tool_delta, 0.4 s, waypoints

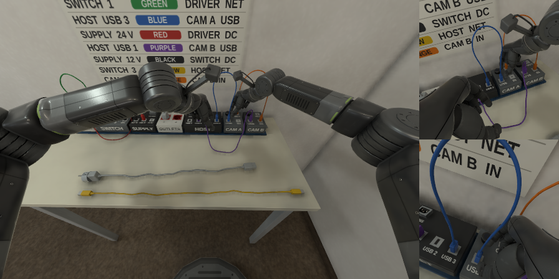R 105 360 547, -39 92 -1, 1 2 100, 17, tips 16 25 124, 15 70 125, 7 43 66, -10 40 59, -22 40 54. L 6 283 370, 45 89 3, 0 3 -100, 19, tips 15 -23 125, 15 -71 125, 6 -44 74, -10 -40 66, -21 -40 59. Base. Head 0 35. Camera 466, 0 70 71, 100 0 0

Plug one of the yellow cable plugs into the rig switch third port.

R514464440500500500502t499499500i500501500m499500507r500501505l500499504 L500500500500500500499t500500500i500500500m500500500r500500500l499500499 B500500500
